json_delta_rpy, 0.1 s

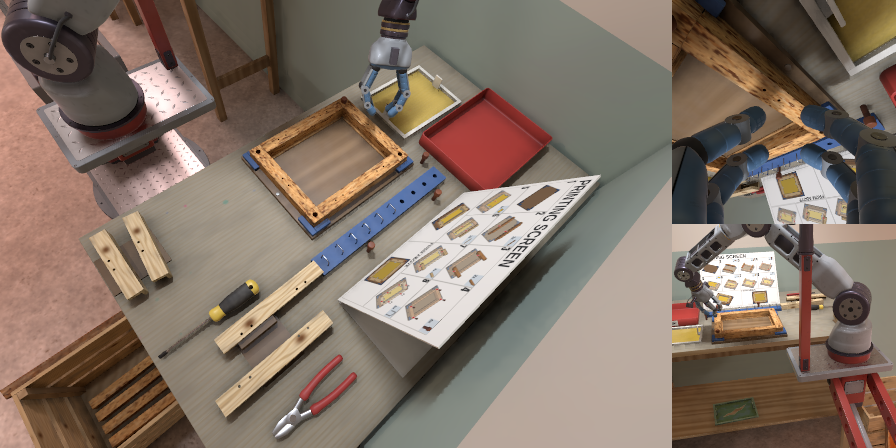R 696 496 921, 36 -33 -87, 66 75 0, 27, tips 18 -22 147, 18 22 146, -18 22 147, -18 -22 146. Base. Camera 1036 -15 1505, -27 35 -90, 65 75 10

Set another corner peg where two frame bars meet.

{"arm": {"position": {"x": 9.1, "y": 1.6, "z": -0.5}, "rotation": {"roll": 0.2, "pitch": 0.0, "yaw": 4.0}}}
